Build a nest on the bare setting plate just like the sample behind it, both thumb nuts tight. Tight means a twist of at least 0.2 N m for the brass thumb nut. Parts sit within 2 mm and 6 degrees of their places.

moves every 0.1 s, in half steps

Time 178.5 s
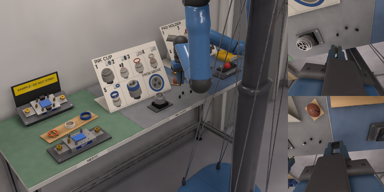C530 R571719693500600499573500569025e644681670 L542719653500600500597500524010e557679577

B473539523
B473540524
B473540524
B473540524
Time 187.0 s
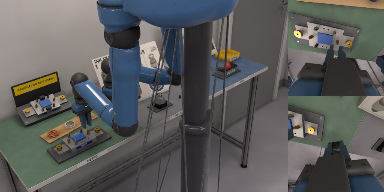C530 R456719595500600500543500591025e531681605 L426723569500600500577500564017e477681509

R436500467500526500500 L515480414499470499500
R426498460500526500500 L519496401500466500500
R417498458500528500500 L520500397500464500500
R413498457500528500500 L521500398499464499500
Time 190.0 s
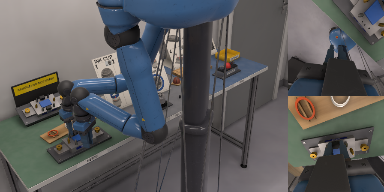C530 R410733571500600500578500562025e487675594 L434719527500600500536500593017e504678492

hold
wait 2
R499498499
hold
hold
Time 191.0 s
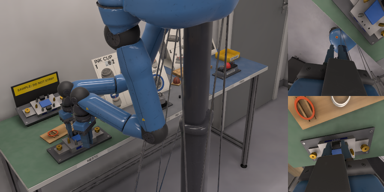C530 R410733571500600500578500562034e486674594 L434719527500600500536500593017e504678492

R500502500500500500500
hold
hold
R500496500
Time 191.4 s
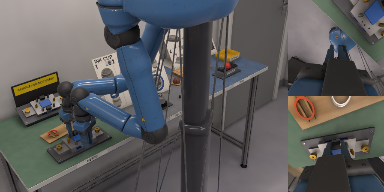C530 R410734571500600500578500562030e486674594 L434719527500600500536500593017e504678492

R500472500
R504448501500498500510
R523434510500494500500
R548434519500488500500 L502500504500500500507
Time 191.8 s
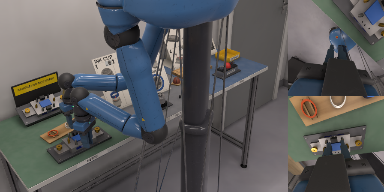C530 R412724571500600500577500564030e488675594 L434719527500600500536500593017e504678492

R572458527500482500500 L509500526
R591486536501476499500 L516498552
R601500540501474499500 L523498574
R601502540500474500500 L526500588
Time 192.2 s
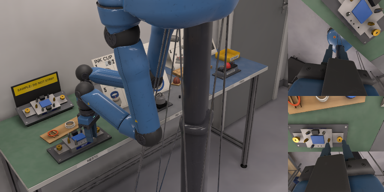C530 R433718580499600500563500577040e505680599 L438719540500600500536500593024e499679490

R600502538501474499500 L524500581
R600502538501474499500 L519500563
R598502537501474499500 L510500533
R598500537501474499500 L505500510
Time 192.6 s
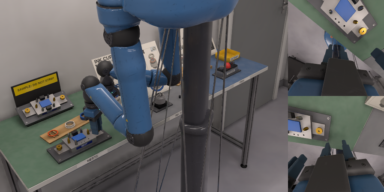C530 R452719587500600500549500587040e527681605 L441719551500600500536500593024e491681492

R585500533500476500500 L501498501
R568500526500482500500
R540500515500490497500
hold
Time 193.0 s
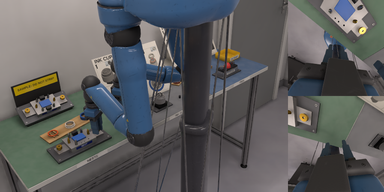C530 R467718593500600500536500593040e543679608 L442719551500600500536500593024e491681492

hold
hold
hold
hold
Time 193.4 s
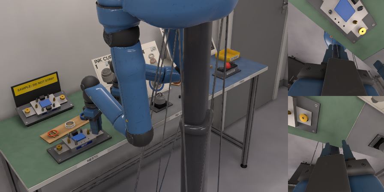C530 R467719593500600500536500593040e543679608 L441719551500600500536500593024e491681492

R503500500
R503502500 L503500500
hold
hold
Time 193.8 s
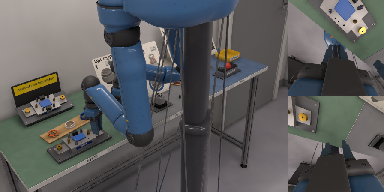C530 R467719593500600500536500593040e543679608 L442719551500600500536500593024e491680492

hold
hold
B500496498
B499490495
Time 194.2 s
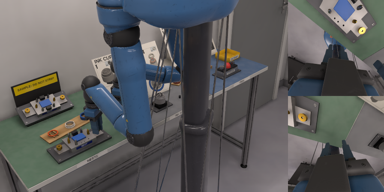C530 R467719594500600500537500593040e543679609 L442719552500600501537499593024e491680493

B499485491
B498481489
B497475486
B496471484
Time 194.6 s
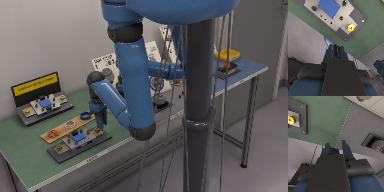C530 R473719603500600500540500592040e549679615 L446719562500600500539500592024e494680501

B496467481
B496463479
B495459477
B495457475
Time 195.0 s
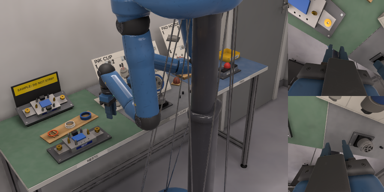C530 R484719620500600500545500589040e562679628 L455719580500600500545500589024e499680517

B494454474
B494451472
B493449471
B493447470
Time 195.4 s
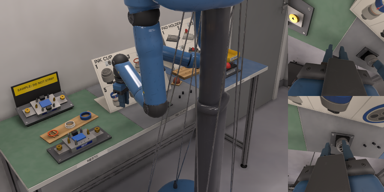C530 R504719645500600500554500584040e579679643 L471719608500600500554500584024e507680538

B493446469
B493446469
B493446469
B493446469
